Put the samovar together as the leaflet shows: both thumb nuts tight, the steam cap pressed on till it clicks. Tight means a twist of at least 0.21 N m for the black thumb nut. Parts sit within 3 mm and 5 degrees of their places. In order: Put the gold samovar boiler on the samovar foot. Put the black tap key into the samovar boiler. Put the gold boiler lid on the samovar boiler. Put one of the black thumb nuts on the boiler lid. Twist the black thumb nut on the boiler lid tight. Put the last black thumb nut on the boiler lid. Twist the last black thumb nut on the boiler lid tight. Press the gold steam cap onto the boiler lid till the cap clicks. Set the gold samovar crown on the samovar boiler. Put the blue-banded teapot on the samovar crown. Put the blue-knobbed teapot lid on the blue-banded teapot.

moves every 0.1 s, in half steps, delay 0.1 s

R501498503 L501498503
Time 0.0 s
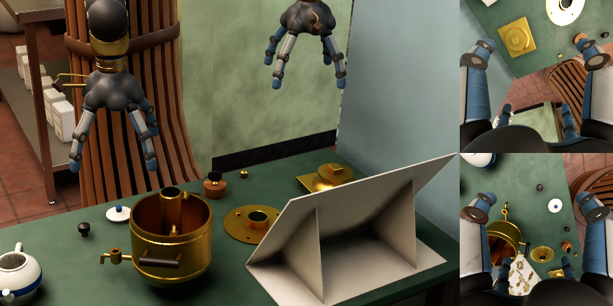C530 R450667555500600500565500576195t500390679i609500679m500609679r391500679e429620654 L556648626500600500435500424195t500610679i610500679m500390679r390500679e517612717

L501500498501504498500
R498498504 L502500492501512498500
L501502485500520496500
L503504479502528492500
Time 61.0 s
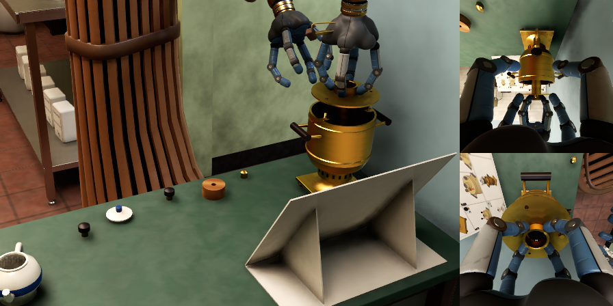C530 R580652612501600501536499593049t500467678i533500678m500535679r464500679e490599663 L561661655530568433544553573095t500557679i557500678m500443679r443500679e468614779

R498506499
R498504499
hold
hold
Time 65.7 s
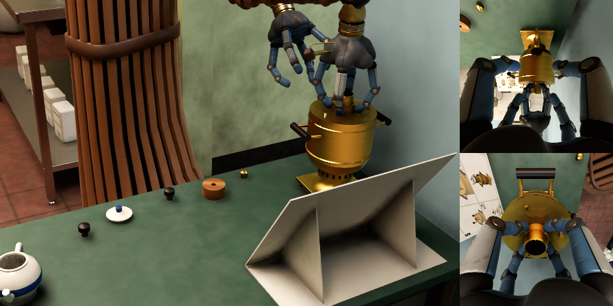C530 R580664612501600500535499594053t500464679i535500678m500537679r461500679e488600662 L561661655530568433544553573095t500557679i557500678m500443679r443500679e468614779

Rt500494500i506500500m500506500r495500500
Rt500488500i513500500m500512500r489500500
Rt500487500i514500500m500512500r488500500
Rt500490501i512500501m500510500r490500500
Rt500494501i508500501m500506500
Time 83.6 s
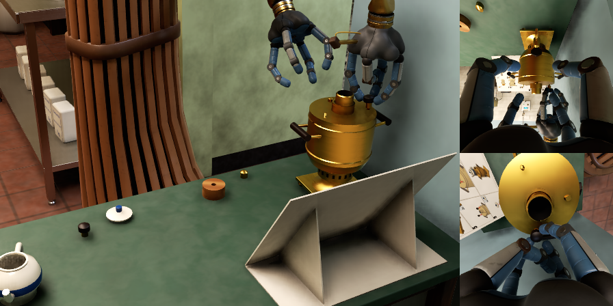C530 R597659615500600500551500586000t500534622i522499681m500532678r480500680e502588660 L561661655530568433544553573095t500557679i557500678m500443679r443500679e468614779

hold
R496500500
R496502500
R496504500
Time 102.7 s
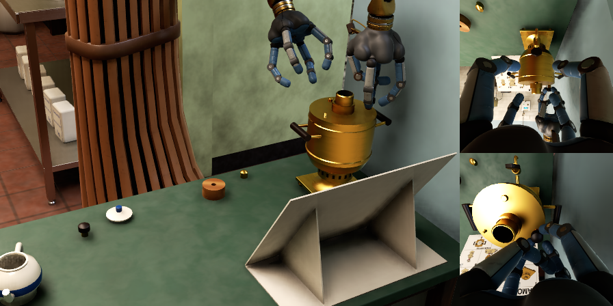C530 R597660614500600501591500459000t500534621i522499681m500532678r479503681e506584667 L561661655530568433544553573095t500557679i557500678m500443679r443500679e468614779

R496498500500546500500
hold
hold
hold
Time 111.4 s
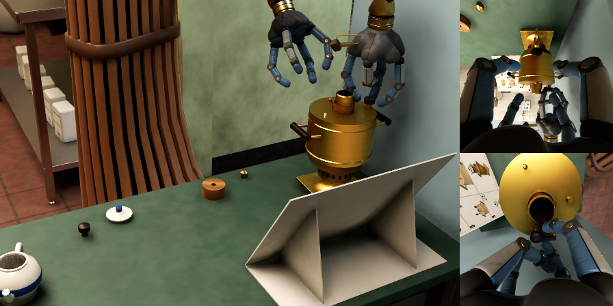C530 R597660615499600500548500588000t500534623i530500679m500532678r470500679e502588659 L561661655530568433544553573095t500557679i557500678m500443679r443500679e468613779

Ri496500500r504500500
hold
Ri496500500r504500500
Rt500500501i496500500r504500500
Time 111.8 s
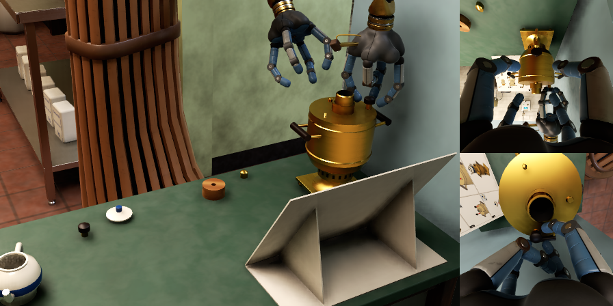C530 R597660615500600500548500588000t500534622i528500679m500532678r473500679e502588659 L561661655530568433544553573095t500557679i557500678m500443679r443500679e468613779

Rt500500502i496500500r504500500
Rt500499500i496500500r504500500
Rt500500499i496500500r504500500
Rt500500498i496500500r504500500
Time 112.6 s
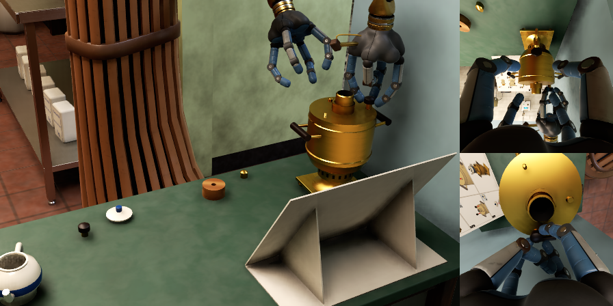C530 R597660614500600500548500587000t500534621i521500680m500532678r477500681e502588659 L561661655530568433544553573095t500557679i557500678m500443679r443500679e468613779

Ri493501497r507499498
R496500500500506500500t500500498i491501496r509500496
R496500500500534500500e508494511
R497500501500564500500
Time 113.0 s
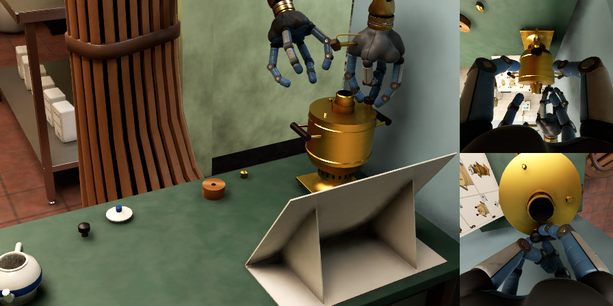C530 R597660614500600500550500587000t500534622i520500681m500532678r477500682e502588659 L561661655530568433544553573095t500557679i557500678m500443679r443500679e468613779

R497498501500578500500
R497498501500580500500
R497500501500580500500
R496500500500580500500
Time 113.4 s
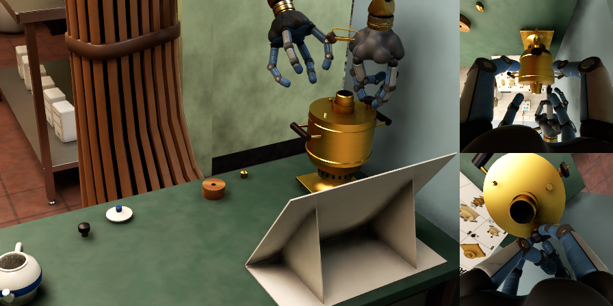C530 R597660614500600500588500548000t500534620i520499681m500532678r478502681e504587662 L561661655530568433544553573095t500557679i557500678m500443679r443500679e468614779

R496498498500580500500e513486515
R498498499500580500500
R497498501500580500500t500499499
R496498500500580500500r507498497
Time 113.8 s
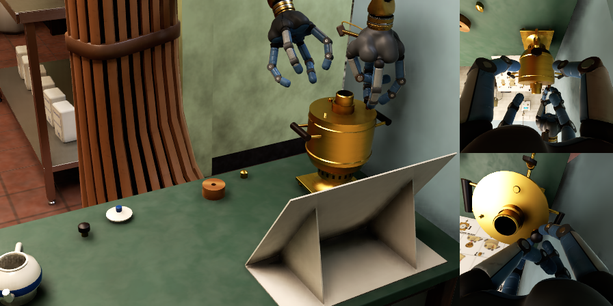C530 R597660614500600501599500489000t500534620i521499681m500532678r478502681e506585666 L561661655530568433544553573095t500557679i557500678m500443679r443500679e468614779

R496498498500580500500i492502496
R498498499500574500500
R496498500499546502500t500501501r506498497e512486508
R496498500500516500500
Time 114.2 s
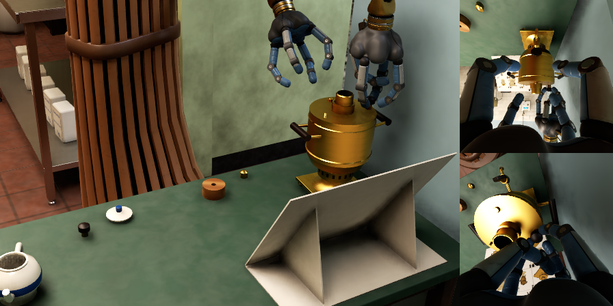C530 R597660614500600501576500435000t500533619i521500681m500532678r478502681e507583668 L561661655530568433544553573095t500557679i557500678m500443679r443500679e468614779

hold
hold
Rt500500501i504500500r496500500
Rt500499499
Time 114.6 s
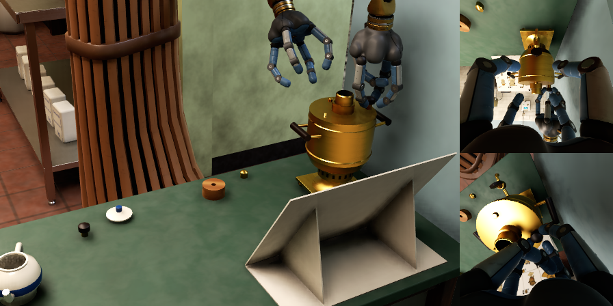C530 R597660614500600501571500429000t500534620i521500681m500532678r478502681e508583670 L561661655530568433544553573095t500557679i557500678m500443679r443500679e468614779

Ri504500500r496500500
Ri505500500r496500500
Rr497499500
Rt500501501i504500500r496499500
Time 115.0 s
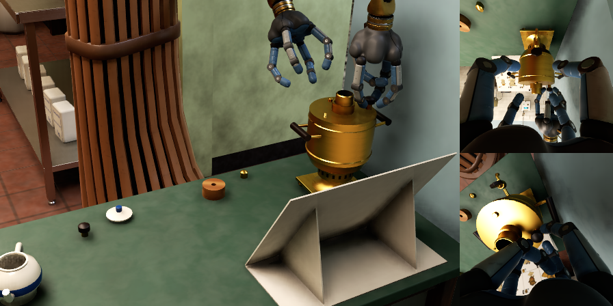C530 R597660614500600501571500429000t500533619i526500681m500532678r474502681e508583669 L561661655530568433544553573095t500557679i557500678m500443679r443500679e468614779

hold
Rt500501502i502500499r497499499
Rr499499499
Rr500499499
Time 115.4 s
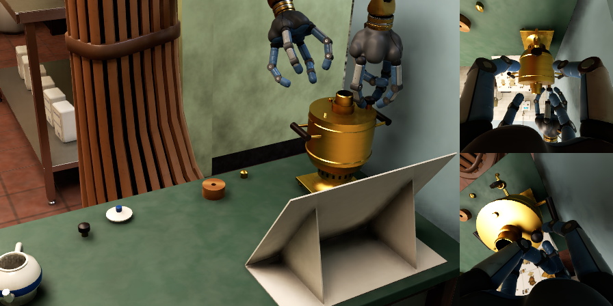C530 R597660614500600501571500429000t500534621i529500680m500532678r470501680e508583669 L561661655530568433544553573095t500557679i557500678m500443679r443500679e468614779

Ri500500499
Rr500500499
R498498499500494500500t500500501
R498498499500460500500
R496498500500422500500t500500499
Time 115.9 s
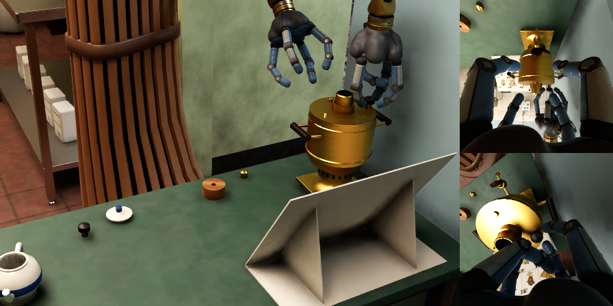C530 R597660614500600501575500434000t500535622i529500679m500532678r470500679e508582669 L561661655530568433544553573095t500557679i557500678m500443679r443500679e468614779

R494500499500406500500t500500499
R496498498500404500500
R498498499501404498500e495504482
R496500500501404498500t500500501
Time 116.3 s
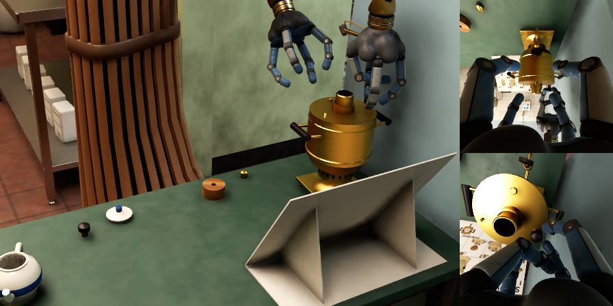C530 R597660614500600500600500499000t500535621i530500679m500532678r470500679e506585665 L561661655530568433544553573095t500557679i557500678m500443679r443500679e468614779

R497498501500404500500t500500503
R496498498500404500500t500500501
R498498499501404498500t500500499
R496500498501412498500e496502485
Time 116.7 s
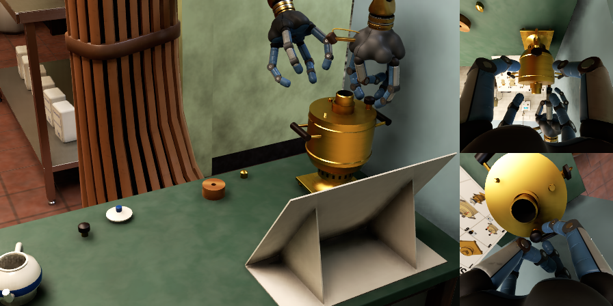C530 R597660615500600500575500567000t500535623i530500679m500532678r470500679e504587662 L561661655530568433544553573095t500557679i557500678m500443679r443500679e468614779

R496498498500446500500
R498498499500482500500
R497498501t500500501
Rt500500502
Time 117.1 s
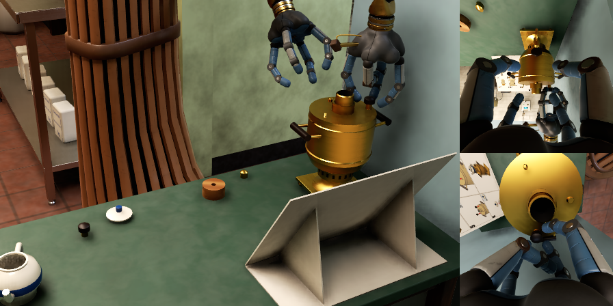C530 R597660614500600500548500588000t500535622i530500679m500532678r470500679e503587660 L561661655530568433544553573095t500557679i557500678m500443679r443500679e468613779

Rt500500501i496500500r504500500
Rt500500498
Rt500500498i496500500r504500500
Ri496500500r504500500
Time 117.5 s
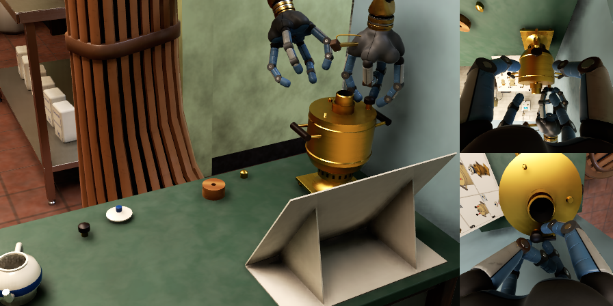C530 R597660614500600500549500587000t500535622i526500679m500532678r473500679e503588660 L561661655530568433544553573095t500557679i557500678m500443679r443500679e468613779

Ri496500500r504500500
Ri496500500r504500500
Rt500499499i496500500r504500500
Ri496500500r504500500
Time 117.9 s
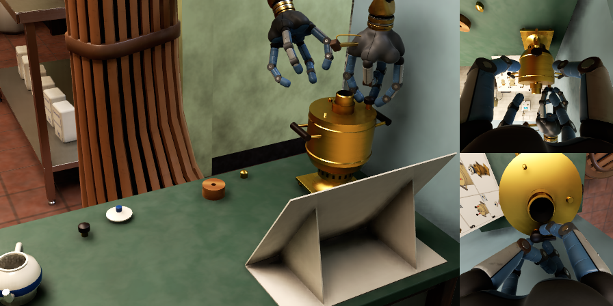C530 R597660614500600500549500587000t500535622i522500679m500532678r477500679e503588660 L561661655530568433544553573095t500557679i557500678m500443679r443500679e468613779

Ri496500500
Ri496500500r504499500
hold
Rt500501501i495501498
Ri493501497r506500498
R497500501500504500500i491501496r508500497
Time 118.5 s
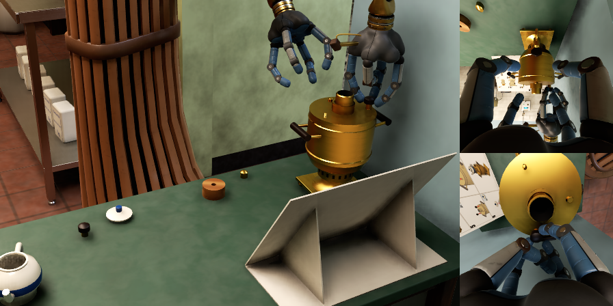C530 R597660614500600500549500587000t500534621i521500681m500532678r477500681e503588660 L561661655530568433544553573095t500557679i557500678m500443679r443500679e468613779

R497500501500534500500
R497500501500564500500
R496500500500578500500
R496500500500582500500
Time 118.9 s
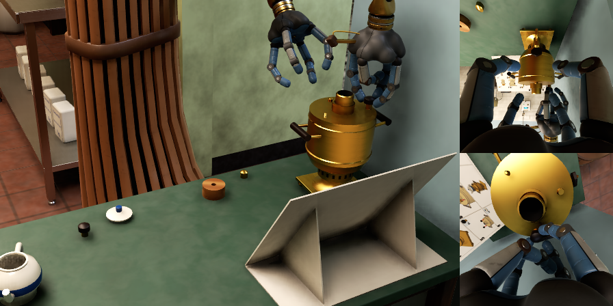C530 R597660614500600500574500567000t500535621i520500681m500532678r478501681e503587661 L561661655530568433544553573095t500557679i557500678m500443679r443500679e468613779

R497500501500580500500
R497500501500580500500i496500498r507499497
R496500500500580500500i494501497r509498496e515486516
R496500500500580500500i493501496r509497496
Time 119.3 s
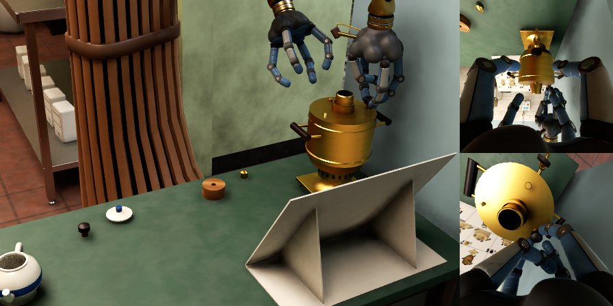C530 R597660614500600500599500511000t500535622i521499681m500532678r478501681e504586664 L561661655530568433544553573095t500557679i557500678m500443679r443500679e468613779

R497500501500580500500i491502496r509495496
R496500498500580500500t500499499r509494496
R496500498500580500500i491502496
R496500500500574500500
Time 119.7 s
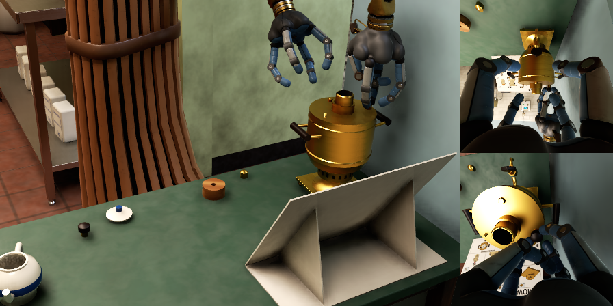C530 R597660614500600500588500452000t500534621i521501681m500532678r479499681e506584667 L561661655530568433544553573095t500557679i557500678m500443679r443500679e468613779

R496500500500546500500
hold
hold
hold
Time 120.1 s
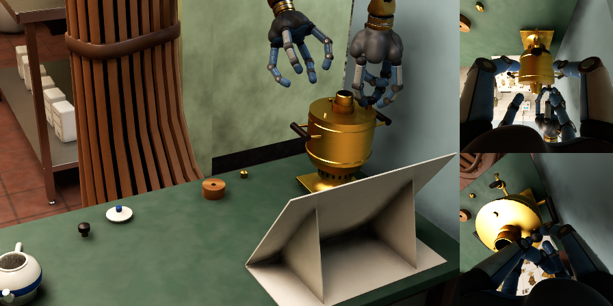C530 R597660614501600500571500429000t500534621i521502681m500532678r479497681e507583669 L561661655530568433544553573095t500557679i557500678m500443679r443500679e468613779

Rt500501501i504500500r496500500
hold
Rt500500498i504500500r496500500
R496498500500500500500t500499499i505500500r495500501
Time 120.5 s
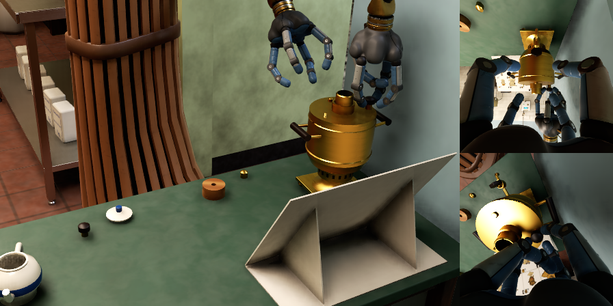C530 R597660614500600500571500430000t500535621i524502680m500532678r476497681e507583669 L561661655530568433544553573095t500557679i557500678m500443679r443500679e468613779

Rt500499499i504499500r496501500
R498496499i504498500r496502500
Ri502498499r496502500
Rt500500501i502499499r497502499
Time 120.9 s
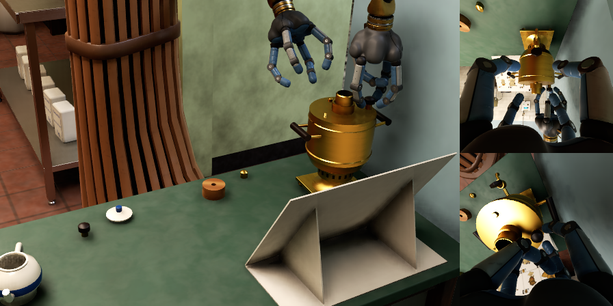C530 R597660614500600500571500429000t500534620i529501680m500532678r472499681e507583669 L561661655530568433544553573095t500557679i557500678m500443679r443500679e468613779

Rt500501502i501500499
Rr500501499
Rr501500499
hold
R496498500500494500500
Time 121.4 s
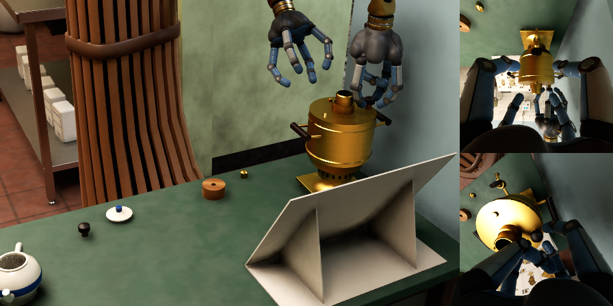C530 R597660614500600500571500430000t500535622i530500679m500532678r470500679e507583669 L561661655530568433544553573095t500557679i557500678m500443679r443500679e468613779

R496498500500460500500t500500502e503498495
R497498501500422500500t500500501
R497498501500406500500t500500499
R496500498500404500500
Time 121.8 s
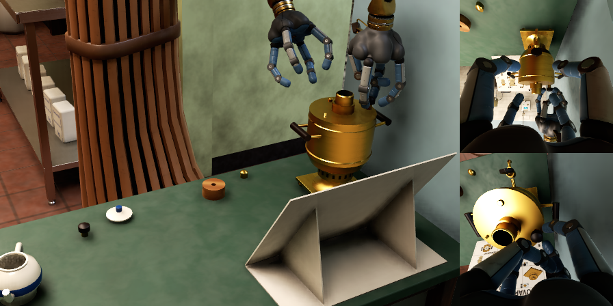C530 R597660614500600500593500463000t500535623i530500679m500532678r471500679e507583668 L561661655530568433544553573095t500557679i557500678m500443679r443500679e468613779

R498498499501404498500
R497498501501404498500
R497498501500404500500t500500501e496504485
R496498500500404500500t500500503
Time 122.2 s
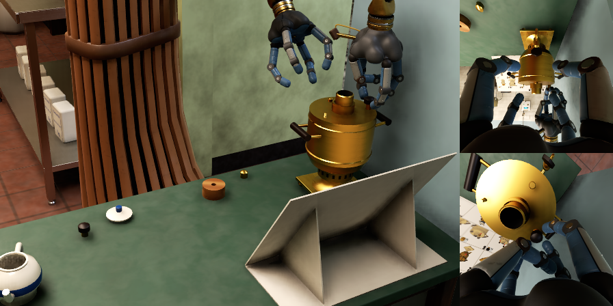C530 R597660614500600500594500535000t500535621i530500679m500532678r471500679e504586663 L561661655530568433544553573095t500557679i557500678m500443679r443500679e468613779

R496498500501404498500t500500501
R496500498501410498500t500500499
R498498499500446500500
R498498499500482500500
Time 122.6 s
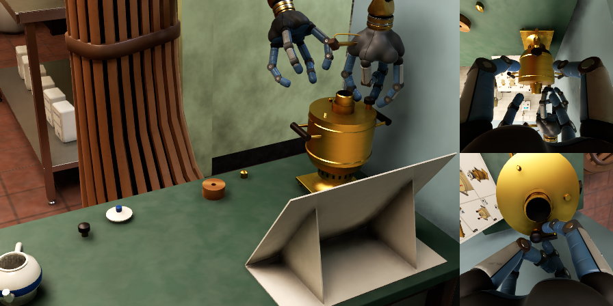C530 R597660614500600500551500586000t500535622i530500679m500532678r471500679e502588660 L561661655530568433544553573095t500557679i557500678m500443679r443500679e468614779

R497498501
Rt500500501
Rt500500502i496500500r504500500
Rt500500501
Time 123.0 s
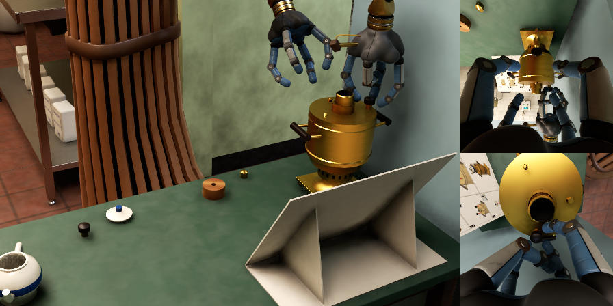C530 R597660614500600500548500588000t500535623i530500679m500532678r471500679e502588659 L561661655530568433544553573095t500557679i557500678m500443679r443500679e468614779

Rt500500499i496500500r504500500
Ri496500500r504500500
Ri496500500r504500500
Ri496500500r504500500
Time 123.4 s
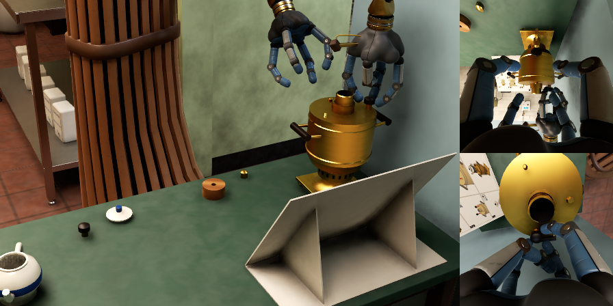C530 R597660614500600500548500588000t500535622i525500679m500532678r476500679e502588659 L561661655530568433544553573095t500557679i557500678m500443679r443500679e468614779

Rt500499498i496500500r504500500
Ri496500500r504500500
Ri496499500r504500500
Ri496499500
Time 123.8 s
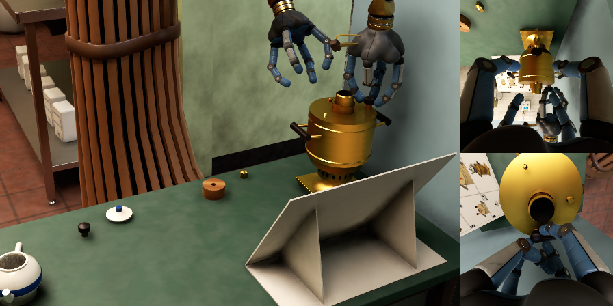C530 R597660614500600500548500588000t500534620i521500680m500532678r477500680e502588659 L561661655530568433544553573095t500557679i557500678m500443679r443500679e468614779

Rt500500501i495499499r505500499
Ri493499498r506501498
Ri491499496r508501497
R497500501500506500500r509501496
R497500501500534500500t500500498
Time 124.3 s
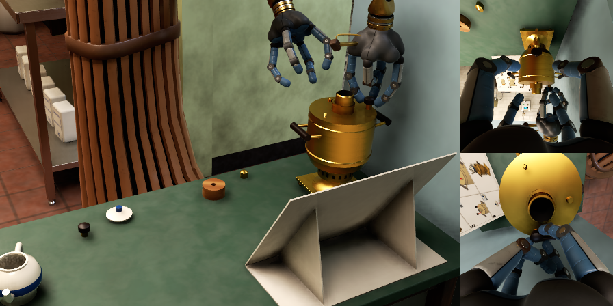C530 R597660614500600500548500588000t500534621i520500681m500532678r478500681e502588659 L561661655530568433544553573095t500557679i557500678m500443679r443500679e468614779

R497500501500564500500e512488512
R497500501500578500500
R497500501500582500500
R496500500500580500500
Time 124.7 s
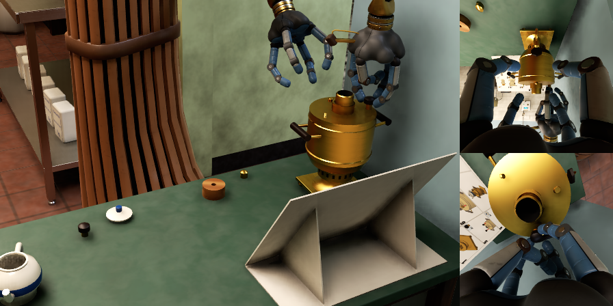C530 R597660614500600500579500561000t500534619i520497681m500532678r478503681e503587662 L561661655530568433544553573095t500557679i557500678m500443679r443500679e468613779

R496500500500580500500
R498498499500580500500e515486514
R498498499500580500500
R496498500500580500500
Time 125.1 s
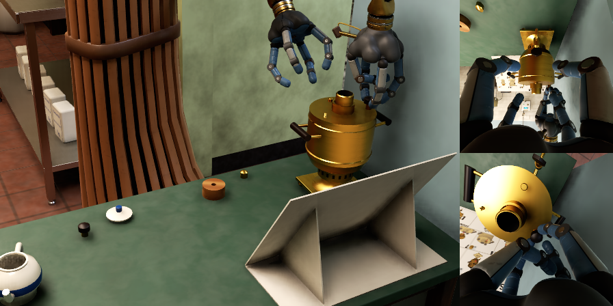C530 R597660614500600500600500504000t500534619i520497681m500532678r478503681e505585665 L561661655530568433544553573095t500557679i557500678m500443679r443500679e468614779

R496498500500580500500
R496500500500580500500
R496500500500574500500
R496500500500546500500
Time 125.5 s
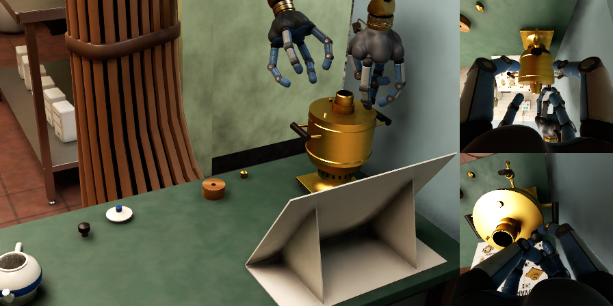C530 R597660614500600500584500445000t500534619i520497681m500532678r479504681e507584668 L561661655530568433544553573095t500557679i557500678m500443679r443500679e468614779

hold
hold
hold
Rt500500503i504500500r496500500
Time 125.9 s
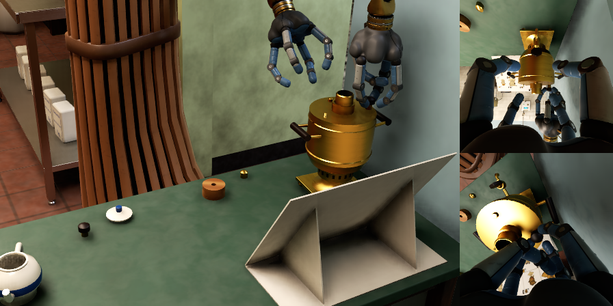C530 R597660614501600500571500429000t500534619i520497681m500532678r479504681e507583669 L561661655530568433544553573095t500557679i557500678m500443679r443500679e468614779

Rt500500502
Rt500500499i504500500r496500500
Ri505500500r495500500
R498496499i504501500r497499500
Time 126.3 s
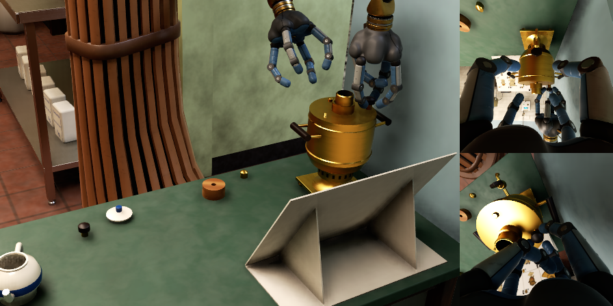C530 R597660614500600500571500430000t500534621i524497681m500532678r475504681e507583669 L561661655530568433544553573095t500557679i557500678m500443679r443500679e468614779

Ri504502500r496498500
Rt500500501i503502500r497497500
Ri503501499
Rt500500502i502501499r499499499
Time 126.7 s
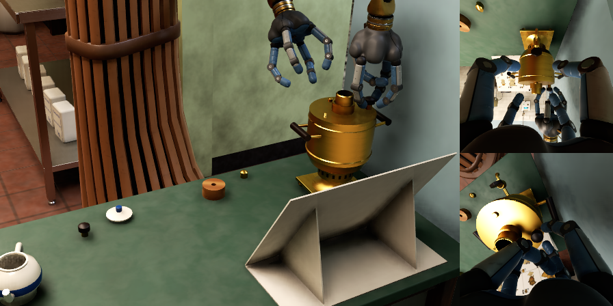C530 R597660614500600500571500430000t500534619i529499681m500532678r471502680e507583669 L561661655530568433544553573095t500557679i557500678m500443679r443500679e468614779

Ri501501499r499499499
Rr500499499
Ri500500499
R496498500500494500500
R496498500500460500500t500501502e503496493
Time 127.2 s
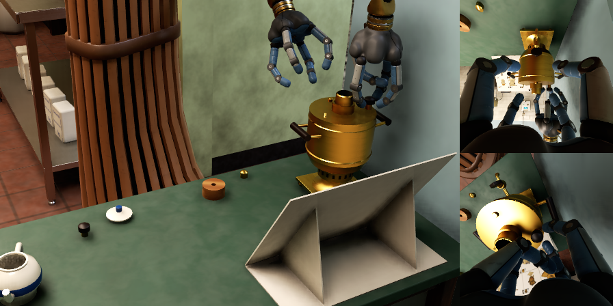C530 R597660614500600500571500430000t500534621i530500679m500532678r470500679e507583669 L561661655530568433544553573095t500557679i557500678m500443679r443500679e468614779

R498498499500422500500t500500501
R498498499500406500500
R496500498500404500500t500500499
R498498499501404498500
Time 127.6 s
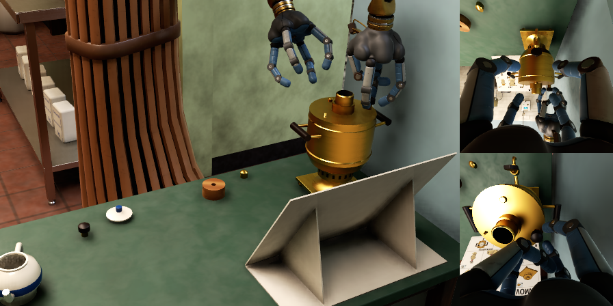C530 R597660614500600500596500472000t500534622i530500679m500532678r470500679e506584667 L561661655530568433544553573095t500557679i557500678m500443679r443500679e468613779

R496498500501404498500e494506484
R497498501500404500500t500500501
R497498501500404500500t500500502
R497498501500404500500t500500501
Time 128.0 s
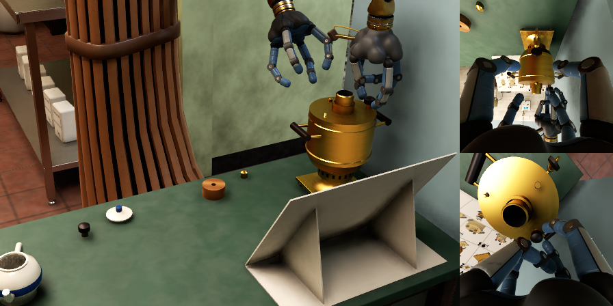C530 R597660614500600500590500544000t500535622i530500679m500532678r470500679e504586663 L561661655530568433544553573095t500557679i557500678m500443679r443500679e468613779

R497498501501412498500t500500499
R497498501501446498500
R496498498500482500500
hold
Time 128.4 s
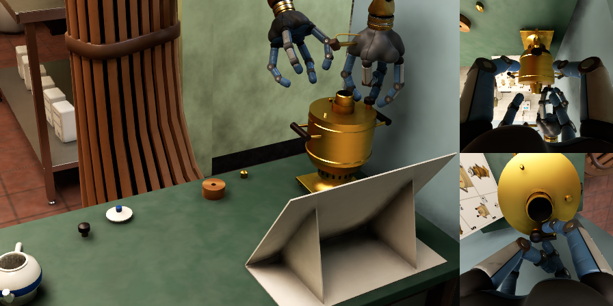C530 R597660615500600500549500587000t500535622i530500679m500532678r470500679e502588659 L561661655530568433544553573095t500557679i557500678m500443679r443500679e468613779

R497498501t500500501
Rt500500502
Rt500500501
Rt500500498i496500500r504500500
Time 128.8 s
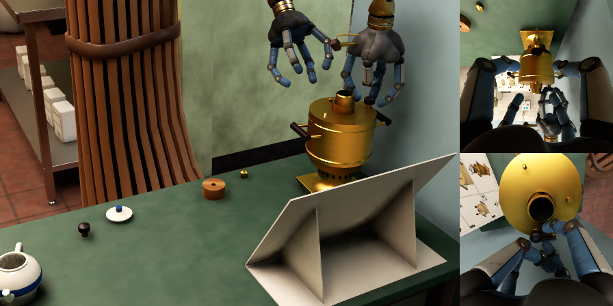C530 R597660615500600500548500588000t500534623i530500679m500532678r470500679e502588659 L561661655530568433544553573095t500557679i557500678m500443679r443500679e468613779

Rt500500498
Ri496500500r504500500
Ri496500500r504500500
Rt500500501i496500500r504500500
